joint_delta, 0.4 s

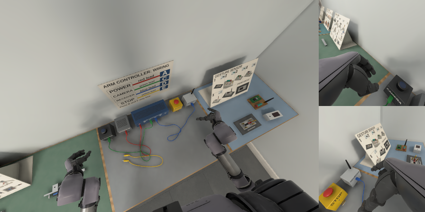R joints -31 22 135 -13 -69 106, 358 -369 1004, 55 29 -78, 30 -94 -14, 71, tips 15 -12 123, 26 105 125, 5 43 75, -11 40 66, -27 38 59. L joints -32 23 135 -12 -68 107, 358 374 1005, 55 -30 -78, -31 -94 14, 24, tips 15 -27 124, 22 -66 125, 5 -67 125, -11 -40 66, -27 -38 60. Torso joints 565. Base. Head -18 65. Camera 218 -18 1656, 40 -13 -91, -31 -95 0

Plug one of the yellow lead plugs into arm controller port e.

R497504500500502504499t500501500i500499500m500500500r500500499l500501500 L500496500499499497501t499500500i500500500r500500500l500500500 B483625571
